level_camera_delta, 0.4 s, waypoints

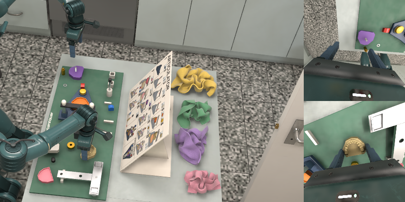R -97 1513 1069, 0 100 0, -13 0 -99, 64. L -184 1421 1538, 0 100 0, -20 0 -98, 90. Base. Camera 1543, 8 75 66, 99 -10 0

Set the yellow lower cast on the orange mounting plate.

R500490501500500500489 B500500500
